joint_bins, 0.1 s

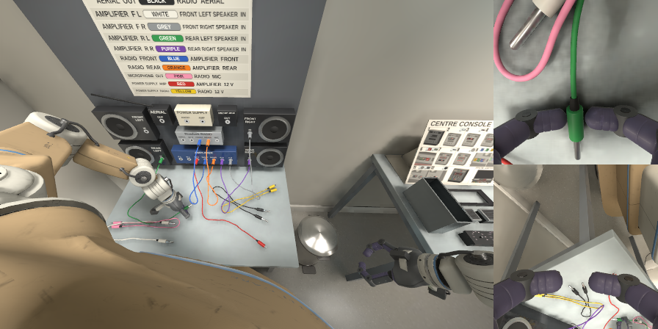R joints 73 59 -99 121 -48 -12 -22, 315 -218 171, 12 42 -90, -96 27 0, 20, tips 0 -19 130, 0 18 131. L joints 57 63 -120 94 -22 -18 -1, 256 425 -3, 13 -6 -99, 41 91 0, 14, tips 0 16 128, 0 -15 129. Torso joints 589. Base. Head 26 50. Camera 84 33 713, 57 28 -77, 43 -90 0

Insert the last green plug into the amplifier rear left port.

128 128 128 128 128 128 128 41 128 128 128 128 128 128 128 128 128 128 128 128 128 0 128 123 125 128 134 124 128 128 128 128 128 128
